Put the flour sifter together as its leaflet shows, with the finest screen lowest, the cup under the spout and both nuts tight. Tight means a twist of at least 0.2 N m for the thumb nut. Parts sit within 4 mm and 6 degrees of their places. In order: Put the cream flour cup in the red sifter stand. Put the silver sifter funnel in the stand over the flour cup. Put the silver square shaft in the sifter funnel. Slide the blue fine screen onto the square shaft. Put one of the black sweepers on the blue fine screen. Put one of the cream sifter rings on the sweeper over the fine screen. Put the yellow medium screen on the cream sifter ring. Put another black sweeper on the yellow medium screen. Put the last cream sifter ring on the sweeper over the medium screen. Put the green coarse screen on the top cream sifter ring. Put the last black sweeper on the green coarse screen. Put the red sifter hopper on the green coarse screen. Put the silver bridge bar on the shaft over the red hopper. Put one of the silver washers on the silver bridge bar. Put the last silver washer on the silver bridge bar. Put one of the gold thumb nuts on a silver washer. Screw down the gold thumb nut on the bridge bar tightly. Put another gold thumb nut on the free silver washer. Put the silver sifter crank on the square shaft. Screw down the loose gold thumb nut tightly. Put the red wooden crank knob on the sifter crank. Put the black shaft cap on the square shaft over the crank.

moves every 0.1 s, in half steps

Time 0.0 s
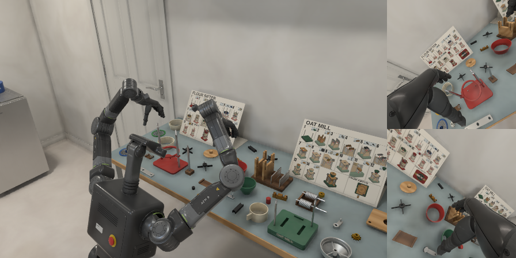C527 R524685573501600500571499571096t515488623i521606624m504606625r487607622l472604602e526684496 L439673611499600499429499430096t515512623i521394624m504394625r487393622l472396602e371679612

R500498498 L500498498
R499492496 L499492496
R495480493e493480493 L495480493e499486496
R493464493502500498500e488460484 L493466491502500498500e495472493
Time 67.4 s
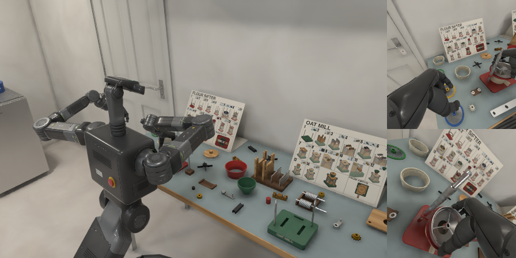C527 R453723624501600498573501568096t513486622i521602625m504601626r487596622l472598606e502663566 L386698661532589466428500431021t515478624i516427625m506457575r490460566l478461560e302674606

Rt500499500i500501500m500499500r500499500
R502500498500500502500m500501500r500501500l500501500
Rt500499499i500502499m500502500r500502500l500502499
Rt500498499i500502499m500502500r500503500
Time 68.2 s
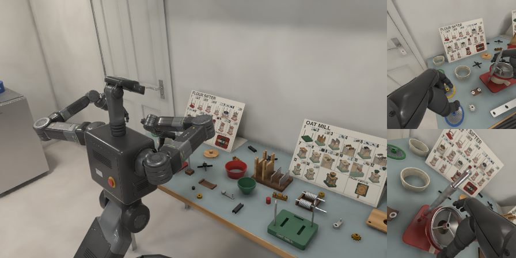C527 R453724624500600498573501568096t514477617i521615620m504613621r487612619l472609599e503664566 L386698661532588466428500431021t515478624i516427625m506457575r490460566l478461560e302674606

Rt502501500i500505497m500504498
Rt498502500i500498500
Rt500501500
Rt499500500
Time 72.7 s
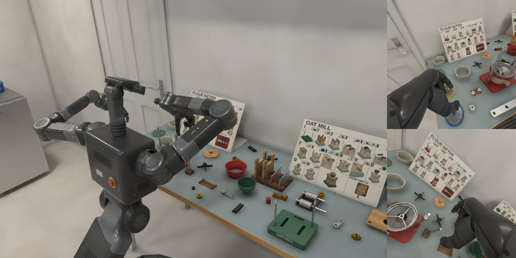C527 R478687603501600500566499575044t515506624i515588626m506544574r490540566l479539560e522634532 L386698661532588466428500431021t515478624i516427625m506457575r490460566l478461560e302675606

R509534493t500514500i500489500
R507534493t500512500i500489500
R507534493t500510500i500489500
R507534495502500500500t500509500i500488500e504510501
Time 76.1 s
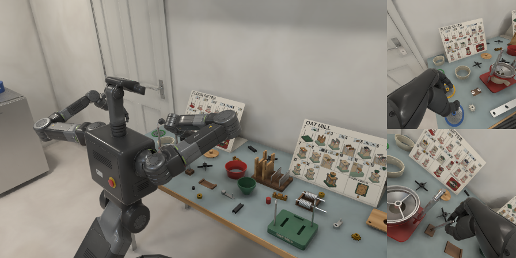C527 R481712601502600500566499575000t515534625i517555626m506544575r490540566l479539560e527646534 L386698661532588466428500431021t515478624i516427625m506457575r490460566l478461560e302675606

Rt500502499i500496499
Rt500508497i501491497m500500498r500500499l500500499
Rt501513495i502486494m500500497r500500497l501500497
Rt502515495i503485494m500500497
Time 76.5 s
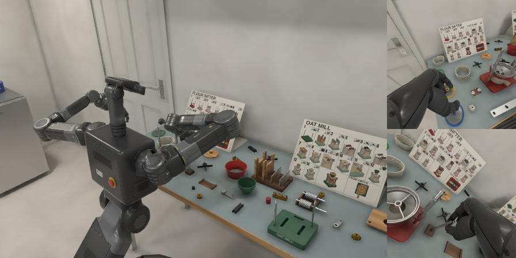C527 R481712601502600500566499575000t515535624i516553626m506544573r490540565l479539559e527646534 L386698661532588466428500431021t515478624i516427625m506457575r490460566l478461560e302675606

Rt502515495m500500497r500500497
Rm500500497r500500497l501500498
Rm500500497l501500498
Rm500500497r500500497l500500498
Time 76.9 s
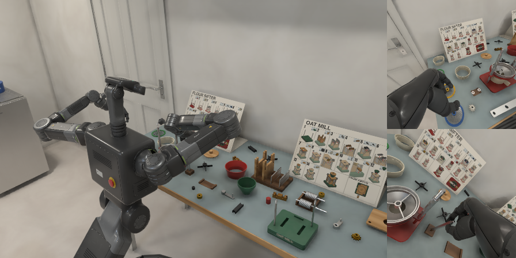C527 R481712601502600500566499575000t515536624i518552626m506544569r490540562l479539556e527646534 L386698661532588466428500431021t515478624i516427625m506457575r490460566l478461560e302675606

Rm500500497r500500497l500500498
Rt503512496i500487495m500500497l500500498
R502496498t503511497i500489496m500500497r500501497l500501498
R502494498t503510497m500500497l500501498
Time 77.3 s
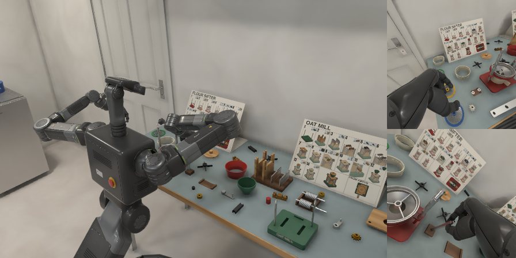C527 R481712601502600500566499575000t515535624i516553626m506544566r490540559l479540553e527646534 L386698661532588466428500431021t515478624i516427625m506457575r490460566l478461560e302675606

R502490500i502490496
R502490500t502510497m500501498r499501499l500501499
R500490500t502509497l500501499
R500492498i501491497r500501499
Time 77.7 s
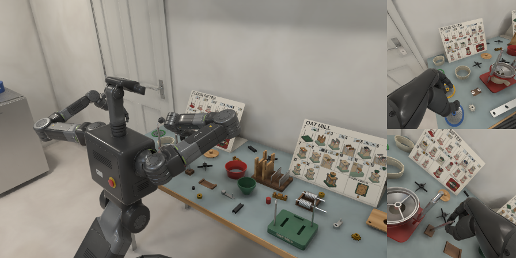C527 R481710601502600500566499575000t515535624i517553626m506545563r490542557l478541551e526645534 L386698661532588466428500431021t515478624i516427625m506457575r490460566l478461560e302675606

Rr500501499l500501499
hold
R502498498i501491497r500501499
hold
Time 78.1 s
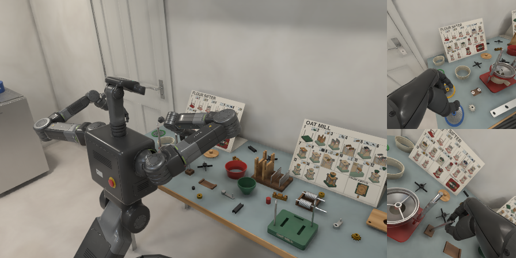C527 R481709601502600500566499575000t516535624i517553626m506545563r490542556l478542551e526645534 L386698661532588466428500431021t515478624i516427625m506457575r490460566l478461560e302675606

hold
R502490498
R502480498
R502466498
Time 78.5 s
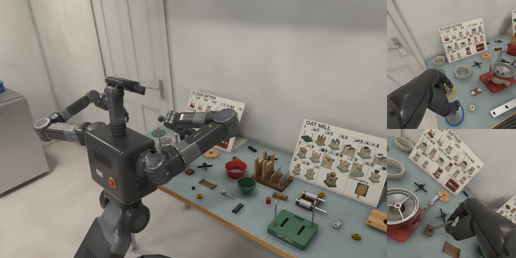C527 R481708601502600500566499575000t516535624i516553626m506545563r490543556l478542551e526644533 L386698661532588466428500431021t515478624i516427625m506457575r490460566l478461560e302675606

R500456498
R498446498500498500500
R494440497500494502500
R487440494500490502500
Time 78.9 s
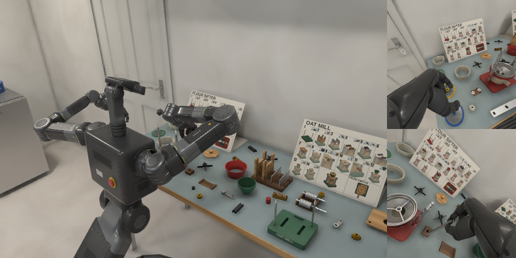C527 R480697601502600500564499577000t516535624i516553626m506545563r490543556l478542550e526639531 L386698661532588466428500431021t515478624i516427625m506457575r490460566l478461560e302675606

R477442490500484502500
R469444489502482500500
R467446491502480500500
R466454499500478502500
